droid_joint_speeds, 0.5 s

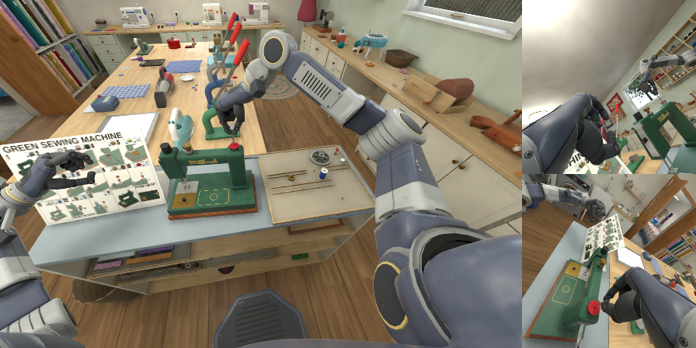R joints 24 92 -65 71 99 -77 -22, 553 -15 309, 0 5 -100, 34 94 5, 0, tips 15 39 124, 16 53 125, 7 45 63, -10 43 56, -22 41 51. L joints 63 48 -30 59 126 -93 -76, 515 364 272, 46 -79 -41, -23 34 -91, 12, tips 17 -28 106, 17 -66 108, 6 -43 74, -10 -40 66, -21 -39 59. Torso joints 648. Base. Head -11 50. Camera 110 -14 625, 63 -13 -77, -20 -98 0

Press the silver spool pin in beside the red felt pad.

[-0.01, 0.01, 0.01, -0.01, 0.00, -0.01, 0.00, 1.00, 0.000, 0.000, 0.000, 0.000, 0.000, 0.000, 0.000, 0.000, 0.000, 0.000, 0.000, 0.000, 0.000, 0.000, 0.000, 0.00, 0.00, 0.00, 0.00, 0.00, 0.00, 0.00, 0.88, 0.000, 0.000, 0.000, 0.000, 0.000, 0.000, 0.000, 0.000, 0.000, 0.000, 0.000, 0.000, 0.000, 0.000, 0.000, 0.000, 0.000, 0.000, 0.000, 0.00, 0.00]
